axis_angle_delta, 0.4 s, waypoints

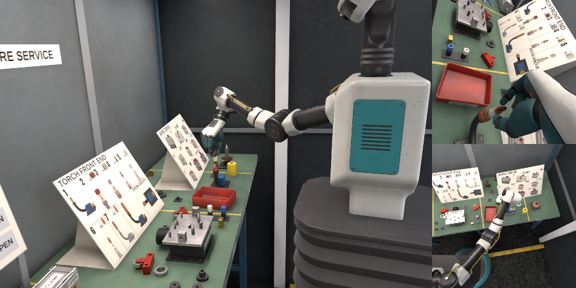R 551 -430 181, 0 0 -100, 38 93 0, 9, tips 15 30 125, 15 64 125, 7 44 74, -10 40 66, -22 39 60. Base. Camera 40 829 600, 36 -89 -27, -93 -36 -4

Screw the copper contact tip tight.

position: -0.1 0.0 0.1; rotation: 0.01 0.01 1.00 6.0; gripper: 0.9; thumb: 0.0 -0.1 0.0; index: 0.0 0.0 0.0; middle: 0.0 0.0 0.0; little: 0.0 0.0 0.0
base: 0.0 0.0 0.0
